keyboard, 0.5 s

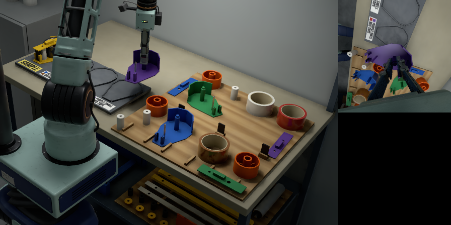R -33 790 1474, 0 100 -1, 5 1 100, 15. Base. Camera 954, 4 57 82, 100 -7 0

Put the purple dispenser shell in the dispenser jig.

> a54 f63 w23 e12 x14
